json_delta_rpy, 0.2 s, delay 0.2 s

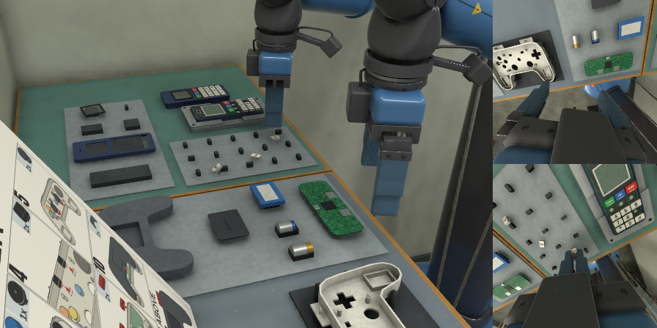R 385 -179 44, 0 0 -100, -70 -71 0, 9. L 494 116 110, 0 0 -100, -71 -71 0, 94. Camera 959 420 448, -56 -65 -51, -76 65 1

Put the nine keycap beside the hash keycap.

{"right": {"position": {"x": -2.3, "y": -7.4, "z": -0.2}, "rotation": {"roll": 0.1, "pitch": 0.0, "yaw": 7.4}, "grip": 0.08}}
